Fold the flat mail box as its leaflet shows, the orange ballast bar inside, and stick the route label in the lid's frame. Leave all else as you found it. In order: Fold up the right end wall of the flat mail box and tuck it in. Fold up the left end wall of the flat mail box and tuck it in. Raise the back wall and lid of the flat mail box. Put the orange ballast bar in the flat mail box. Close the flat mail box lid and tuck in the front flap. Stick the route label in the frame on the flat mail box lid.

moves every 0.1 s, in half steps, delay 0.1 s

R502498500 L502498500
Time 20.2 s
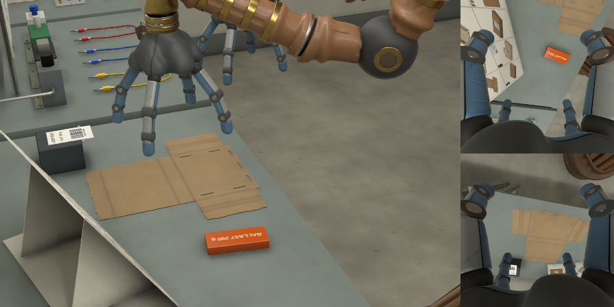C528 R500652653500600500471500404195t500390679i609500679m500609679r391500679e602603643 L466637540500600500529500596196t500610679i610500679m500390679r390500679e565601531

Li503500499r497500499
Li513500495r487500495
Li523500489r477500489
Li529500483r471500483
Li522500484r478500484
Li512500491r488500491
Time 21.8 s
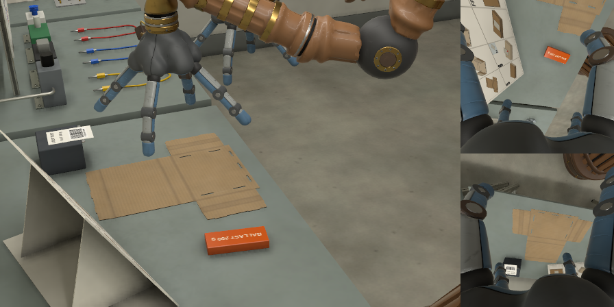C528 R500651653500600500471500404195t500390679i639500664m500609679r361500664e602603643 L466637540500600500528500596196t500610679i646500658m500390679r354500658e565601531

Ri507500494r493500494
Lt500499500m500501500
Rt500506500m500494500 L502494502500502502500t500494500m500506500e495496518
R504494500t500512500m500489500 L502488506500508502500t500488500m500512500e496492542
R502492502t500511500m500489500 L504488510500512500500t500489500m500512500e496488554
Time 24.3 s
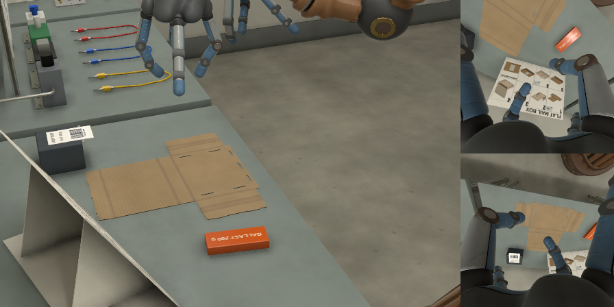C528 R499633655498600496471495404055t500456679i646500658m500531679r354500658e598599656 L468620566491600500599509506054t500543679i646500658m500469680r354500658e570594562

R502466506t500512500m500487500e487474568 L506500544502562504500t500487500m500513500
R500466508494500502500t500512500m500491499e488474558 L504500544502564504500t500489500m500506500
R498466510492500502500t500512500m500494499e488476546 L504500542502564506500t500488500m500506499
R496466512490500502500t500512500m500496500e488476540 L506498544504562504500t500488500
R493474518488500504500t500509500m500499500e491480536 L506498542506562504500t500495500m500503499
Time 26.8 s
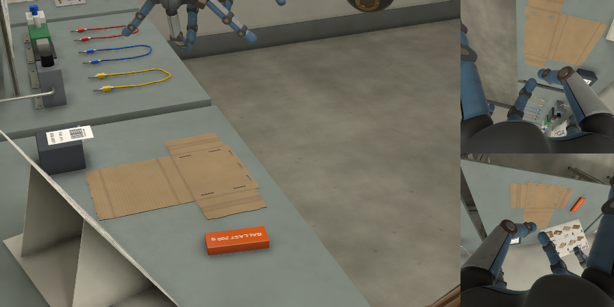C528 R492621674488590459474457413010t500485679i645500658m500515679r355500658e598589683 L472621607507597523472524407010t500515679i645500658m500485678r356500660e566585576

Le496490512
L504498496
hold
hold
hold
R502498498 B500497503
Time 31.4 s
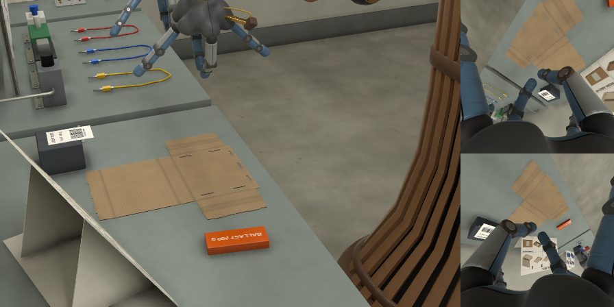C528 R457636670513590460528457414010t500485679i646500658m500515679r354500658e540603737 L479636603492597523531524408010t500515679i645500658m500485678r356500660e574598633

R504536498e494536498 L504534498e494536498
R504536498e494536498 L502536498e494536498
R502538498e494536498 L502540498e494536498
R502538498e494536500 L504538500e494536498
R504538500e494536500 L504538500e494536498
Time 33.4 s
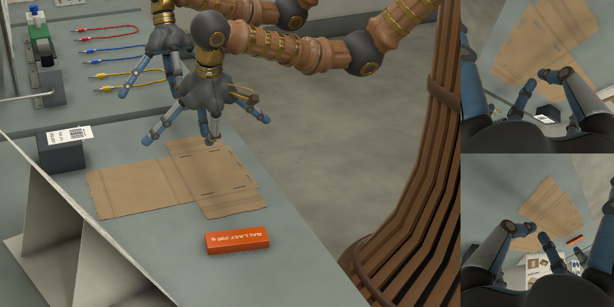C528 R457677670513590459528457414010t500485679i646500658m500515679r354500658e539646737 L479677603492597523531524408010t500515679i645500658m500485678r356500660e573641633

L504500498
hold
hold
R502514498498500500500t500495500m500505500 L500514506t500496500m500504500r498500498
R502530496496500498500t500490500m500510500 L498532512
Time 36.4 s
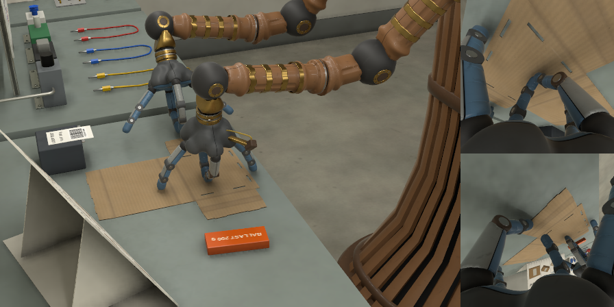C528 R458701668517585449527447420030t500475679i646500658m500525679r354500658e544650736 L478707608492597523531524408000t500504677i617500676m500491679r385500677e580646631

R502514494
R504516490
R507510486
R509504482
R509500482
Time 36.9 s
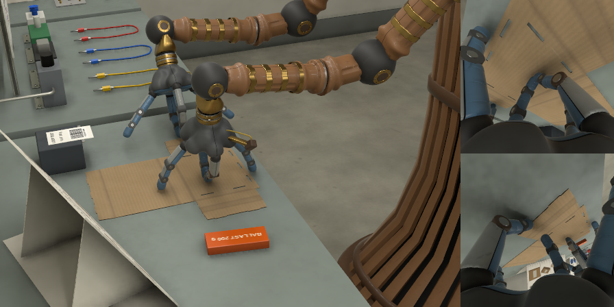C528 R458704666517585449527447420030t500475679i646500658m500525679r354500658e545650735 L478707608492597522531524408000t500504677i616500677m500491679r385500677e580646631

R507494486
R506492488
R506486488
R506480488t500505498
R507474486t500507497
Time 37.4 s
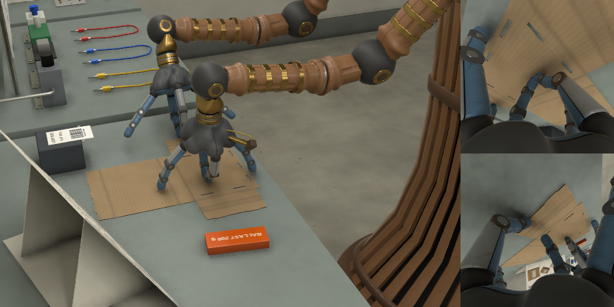C528 R459703664516585450526447419034t500471681i646500658m500525679r354500658e545650734 L478707608492597522531524408000t500504677i616500677m500491679r385500677e580646631

R509472482t500509497
R509474478t500510496
R511480474t500511496
R511484470t500511496
R513488468t500509497
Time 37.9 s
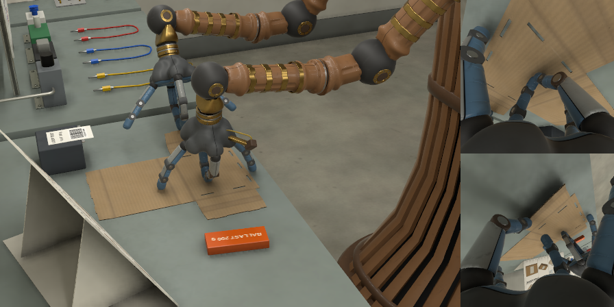C528 R460695661516586451526448419032t500474679i646500658m500525679r354500658e544650733 L478707608492597522531524408000t500504677i616500677m500491679r385500677e580646631

R511488474502500500500t500499500
R509488476508500502500t500495502
R509490474512500504500
R509496474514500505500t500497501
R509498476516500505500
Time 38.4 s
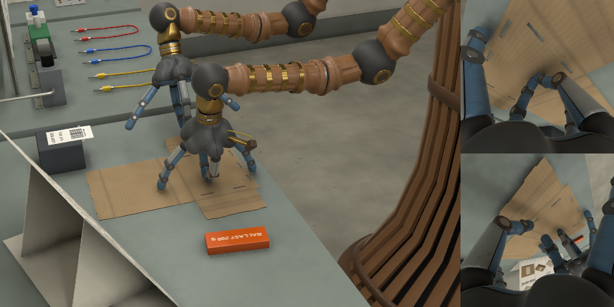C528 R462693653515588455527453416028t500477678i646500658m500525679r354500658e544650730 L478707608492597523531524408000t500504677i616500677m500491679r385500677e580646631

R507496480514500507500
R507496486510498504500
hold
hold
hold
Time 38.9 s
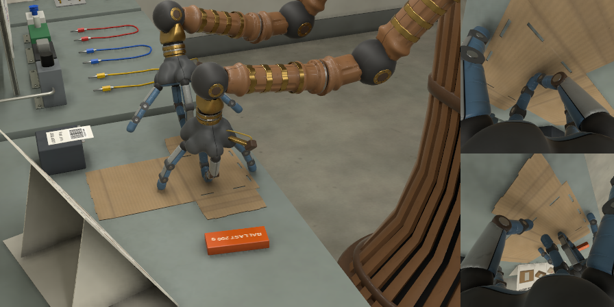C528 R464692650512593464529463412030t500475679i646500658m500525679r354500658e542649728 L478707608492597523531524408000t500504677i616500677m500491679r385500677e580646631

hold
R500500498
R496500512496500500500
R489498536490500498500
R482500559484502493500
R475508577478500491500
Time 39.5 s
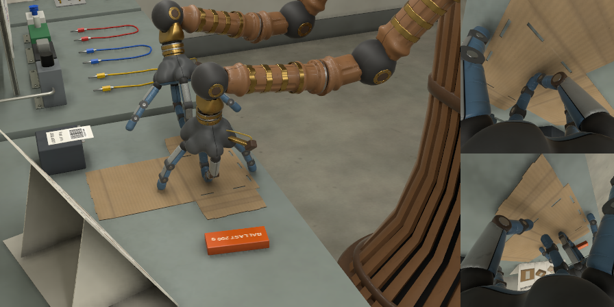C528 R462692653512591461529459414030t500475679i646500658m500525679r354500658e543649730 L478707608492597523531524408000t500504677i616500677m500491679r385500677e580646631

R477526571480500493500
R484550545
R493556518498500500500
R500540500
R506522490
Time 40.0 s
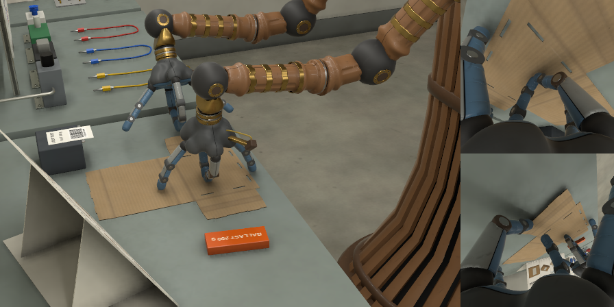C528 R457701667517585449527447420030t500475679i646500658m500525679r354500658e544650735 L478707608492597522531524408000t500504677i616500677m500491679r385500677e580646631

R509510484e498500500
R509504482
R507498482
R507494484
R505490486
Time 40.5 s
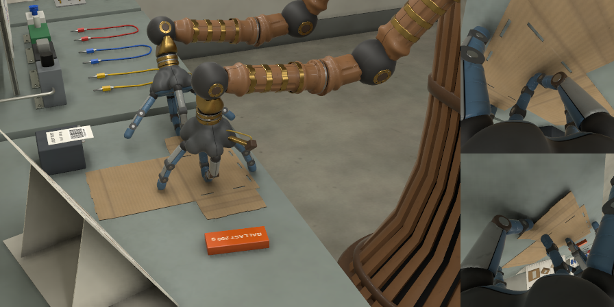C528 R459704665516585450527447419030t500475679i646500658m500525679r354500658e545650735 L478707608492597522531524408000t500504677i616500677m500491679r385500677e580646631

R505486486
R505480486t500504499
R507476484
R507474480t500505498
R509474478t500505498
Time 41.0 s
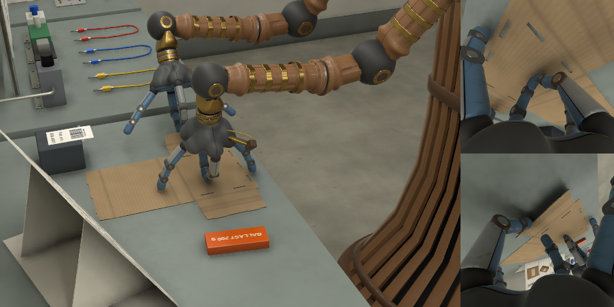C528 R459700663516585450527448419032t500473680i646500658m500525679r354500658e545650734 L478707608492597522531524408000t500504677i616500677m500491679r385500677e580646631

R509478478
R509482478t500504499
R509484476
R511486474502500500500t500501500
R511490472508500502500
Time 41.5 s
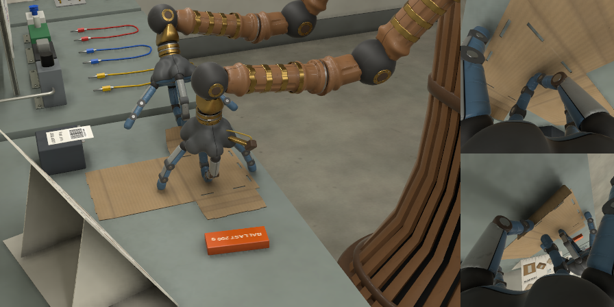C528 R461694658516585450527448419027t500478678i646500658m500525679r354500658e544650733 L478707608492597522531524408000t500504677i616500677m500491679r385500677e580646631

R511494470512500504500
R509496472514500505500t500499500
R509498474516500505500
R509498478514500505500t500499501
R507496486510500504500
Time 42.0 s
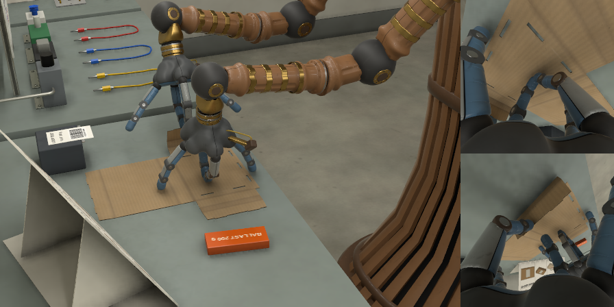C528 R463693651513591460528458414029t500476678i646500658m500525679r354500658e543649729 L478707608492597523531524408000t500504677i616500677m500491679r385500677e580646631

R504498492
hold
Rt500501499
Rt500501499
R502492498502500500500
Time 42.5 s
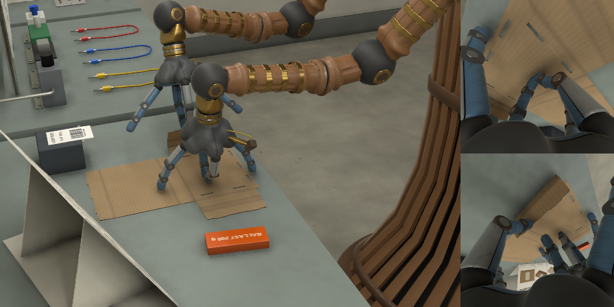C528 R464692650511593464529463412030t500475680i646500658m500525679r354500658e542649728 L478707608492597523531524408000t500504677i616500677m500491679r385500677e580646631

R502478496
R502476496502498500500t500502499
hold
R500498498502500500500
Rt500499500
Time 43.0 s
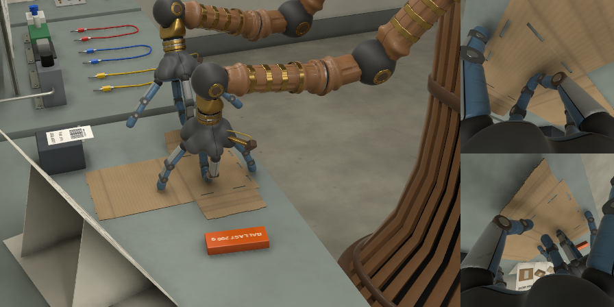C528 R464689649511593466530464412029t500476679i646500658m500525679r354500658e541648728 L478707608492597523531524408000t500504677i616500677m500491679r385500677e580646631

hold
R495502516496500500500t500504500m500495500 Lt500485490m500528481
R486508544490500498500 Lt500488492m500525484
R482512559484500493500t500504500m500494500 Lt500490494m500522487
R482516559476500491500t500504500m500494499 Lt500491495m500520488
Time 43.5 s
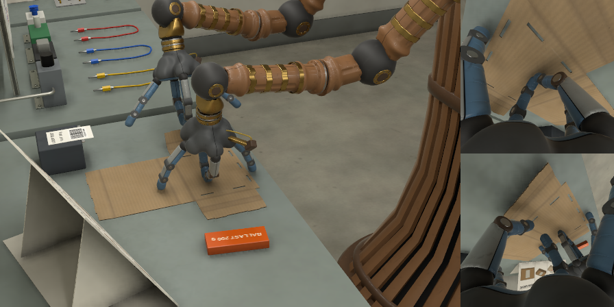C528 R462690653512592463529461413023t500479679i646500658m500522679r354500658e542648730 L478707608492597523531524408000t500504677i616500677m500491679r385500677e580646631

R484520551474500491500t500504500m500494499 Lt500492496m500519489
R486526544476500493500t500504500m500495500 Lt500493496m500518490
R491524528482502495500t500504500m500496500 Lm500517490
R498520510490502496500t500504500m500495500 Lt500494496m500517490
R502516496t500505500m500495500 Lm500516490
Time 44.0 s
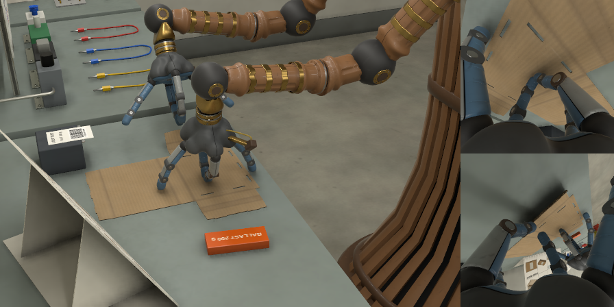C528 R458695666518581444526442423010t500485679i646500658m500514679r354500658e544650736 L478707608492597522531524408000t500504677i616500677m500490680r385500677e580646631

R506514488504500502500t500505500m500495500 Lt500494497m500516491
R509506480512500504500t500505500m500495500 Lt500495497m500515491
R509494476518500507500t500505500
R511488472524500509500t500502499i499500501m500495497r501500501
R513486466532500509500t500504497i495500505m500491494r505500505 Lm500515492
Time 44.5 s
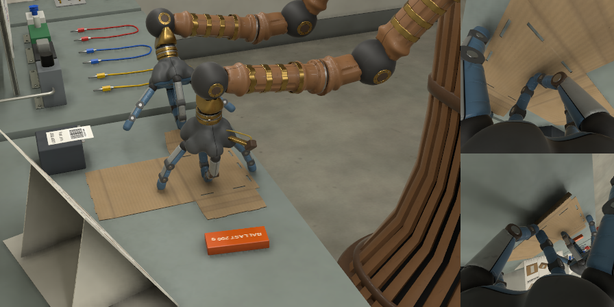C528 R459697663516585449526447420000t500492679i646500658m500509680r354500658e545650734 L478707608492597522531524408000t500504677i616500677m500490680r385500677e580646631

R513488462536498511500t500506495i492500506m500487491r508500506
R513492462536498511500i492500506r508500506e477486479
R511498466532500511500i492500506m500488493r508500506e477486479
R509506474528500511500i492500506r508500506
R507510480526500509500i492500505r508500505
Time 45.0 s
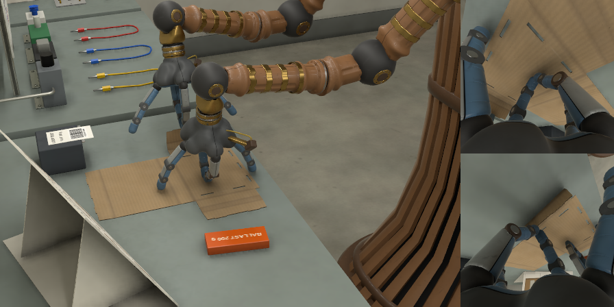C528 R462695656507597477531476408000t500493677i636500665m500507678r363500665e541648729 L478707608492597523531524408000t500504677i616500677m500490680r385500677e580646631

R507514484522500507500i492500505r508500505
R504520488516500505500i492500505r508500505
R504522490512500502500i492500505r508500505
R502526492510500502500i491500504r509500505
R502526494508500502500t500504498i495500503m500489493r506500503
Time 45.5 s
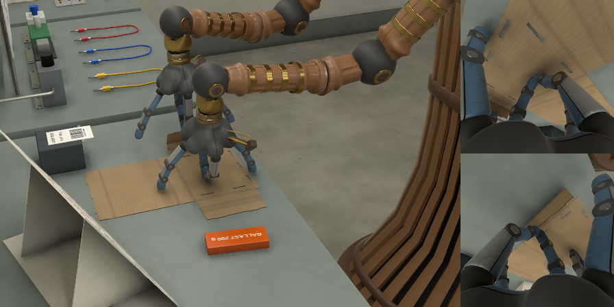C528 R463696653501600494531494405000t500494676i625500673m500508679r375500673e538645724 L478707608492597523531524408000t500504677i616500677m500490680r385500677e580646631

R502520494508500504500t500502499i499500500m500492495r501500500
R502514496508500504500i505500497m500492496r495500497
R502510498506500502500i506500497m500491495r494500496
R502506500i504500498r496500498
Ri503500498m499496498r497500498
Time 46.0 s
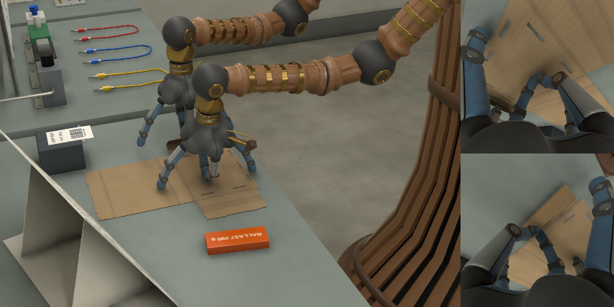C528 R463701652499600503531503405000t500494677i623500674m501505677r377500674e537645722 L478707608492597523531524408000t500504677i616500677m500490680r385500677e580646631

Ri503500498r497500498
Rr497500498
R502494502t500501500i501500500m499498499r499500500 Lt500489494i503500499m500523486r496500499
R500476504496500498500t500499500i498500501m500500499r502500501 Lt500483488m500533476
R498466508494500498500m500501500 Lt500482487i501500499m500534475r499500500
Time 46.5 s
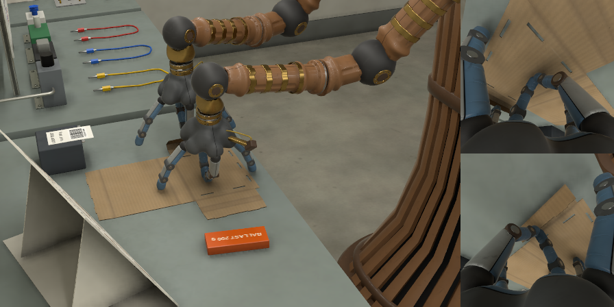C528 R463700652499600503532503405000t500494677i627500671m501505677r373500671e537645722 L478707608492597523531524408000t500504677i616500677m500490680r384500676e580646631

R498470512t500497500i503500498m500504500r497500498 Li499500500r502500501
R497482514t500490501i512500492m500510501r488500493 Li498500501
R495492514504500500500t500490500i516500489m500514501r484500490 Lr502500501
R498502510506500502500t500490501m499512501r486500490
R500514504508500502500t500494501i509500493r491500493
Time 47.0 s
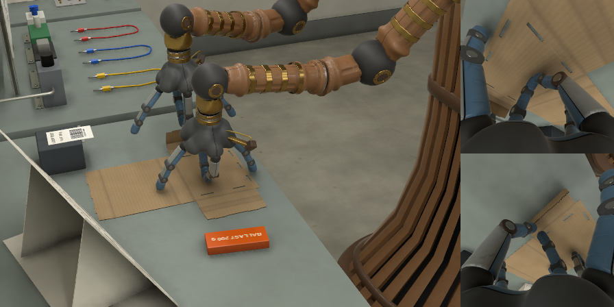C528 R462694656499600501531501405012t500484678i635500666m501515678r364500666e536645724 L478707608492597523531524408000t500503676i617500677m500491679r383500677e580646631

R502524500i506500495m500504500r495500495 Li499500500
R502528500m500502500r497500497
R500524500
R500516500r495500496
R502508500r495500496
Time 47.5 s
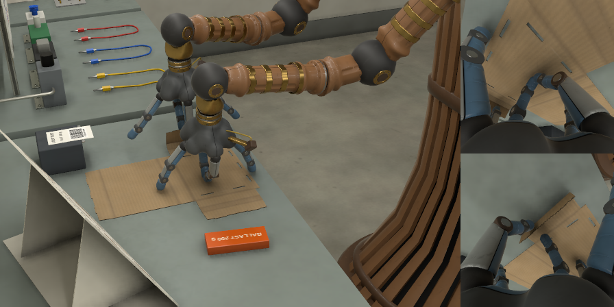C528 R461700656498600505531505405025t500478679i645500658m500523679r358500661e537645724 L478707608492597523531524408000t500503676i615500677m500491679r384500677e580646631

hold
R502500498
hold
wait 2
Rt500503500m500498500
Rt500505500m500496500
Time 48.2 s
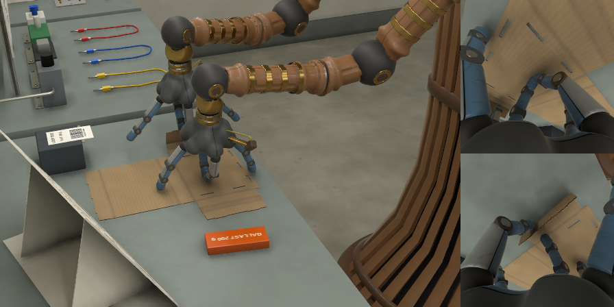C528 R461701656498600504531505405025t500478679i645500658m500523679r355500659e538646724 L478707608492597523531524408000t500503676i615500677m500491679r384500677e580646631

Rt500505500m500496500
Rt500505500m500495500
Rt500501500m500495500
Rt500499500m500495500
Rm500495500
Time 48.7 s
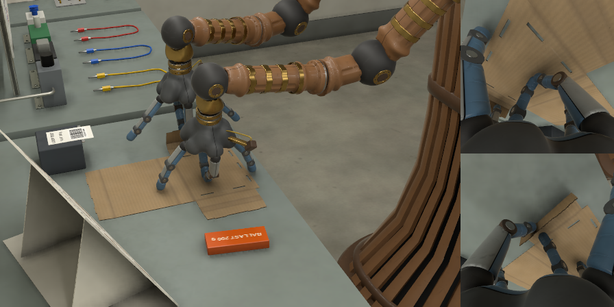C528 R461701656498600504531505405013t500483679i645500658m500516679r355500659e538646724 L478707608492597523531524408000t500503676i615500677m500491679r384500677e580646631

Rm500495500
Rm500495500
Rm500494500
Rt500501499
Rt500508497i499500501m500491495r500500499
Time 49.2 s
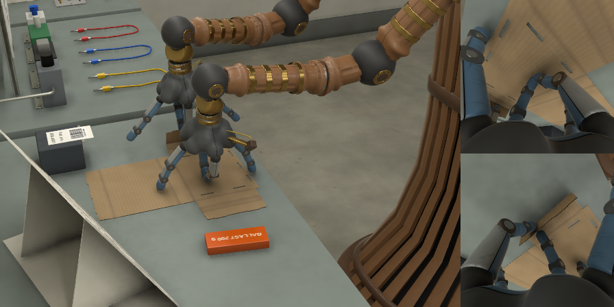C528 R461701656498600504531505405008t500482679i645500658m500510680r355500659e538646724 L478707608492597523531524408000t500503676i615500677m500491679r384500677e580646631

Rt500503500i501500500m500497499r499500499
Rt500502499m500496498
Rt500508495i495500504m500485491r499500499
Rt500516489i493500506m500474481r504500503
R502498498502500502500t500519487i492500506m500473478r508500506
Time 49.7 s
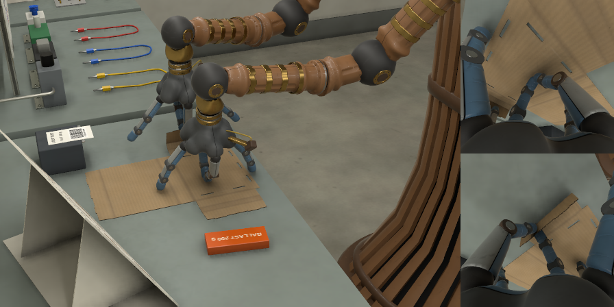C528 R461701656498600504531505405000t500486678i643500660m500503677r358500661e538646724 L478707608492597523531524408000t500503676i615500677m500491679r384500677e580646631

R502490496512500504500i492500506m500473480r507500506
R502484494522500507500t500518488i492500506m500474480r504500503
R504480488526500509500i492500505r502500501
R507476480526500509500i492500505 Lt500482488
R509476476526500509500i492500505r503500502
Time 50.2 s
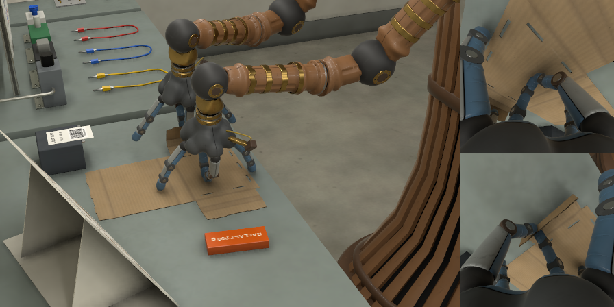C528 R462698655493598520531521407000t500487677i630500669m500502676r370500670e535643720 L478707608492597523531524408000t500503676i615500677m500491679r384500677e580646631

R511478470524500509500i492500505r505500503
R513480466520500507500i491500505
R511482468518500505500
R507490480i495500502r503500501
R504494494504500502500i496500502r503500501
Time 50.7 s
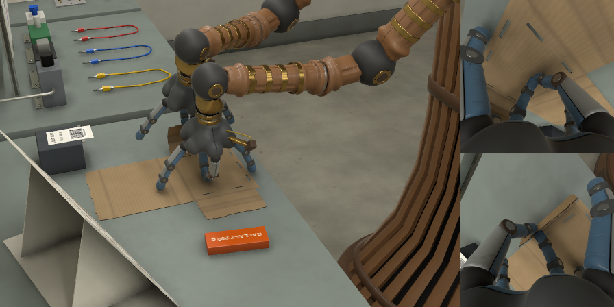C528 R464694648487592537529539413000t500487677i620500675m500502676r375500673e530637709 L478707608492597523531524408000t500503676i615500677m500491679r384500677e580646631

Rr504500502
R502496500r505500502
R502498500t500514491m500480485r504500502
Rt500505498m500493496r499500500
Rt500499500i501500499m500501500r496500498
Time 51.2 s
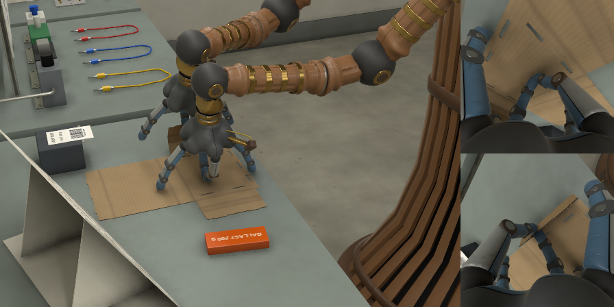C528 R464693648487591539528541413000t500486677i616500677m500502676r381500676e530637708 L477707608492597523531524408000t500503676i615500677m500491679r384500677e580646631

Rt500499500m500501500
Rt500498499m500501499
Rt500498499m500502499
Rt500494500i506500498m500508500r496500498
Rt500488501i515500492m500518502r487500492
